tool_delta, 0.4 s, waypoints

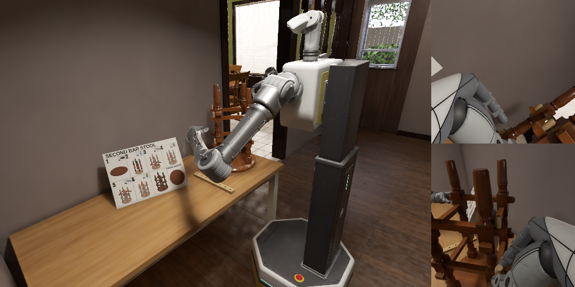R 281 405 1740, -2 81 -58, -100 -1 3, 0, tips 17 40 134, 17 63 135, 7 49 68, -11 47 60. L -90 479 1372, 65 1 76, 76 0 -65, 14, tips 15 -30 134, 16 -72 136, 7 -47 80, -11 -44 71. Base. Camera 1411, -2 39 92, 100 4 0

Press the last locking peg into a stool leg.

R501581452500500500500t503526489i505475488m500500500r500500500 L500500499500499500499t500500500i500500500m500500499r500500500 B500500500
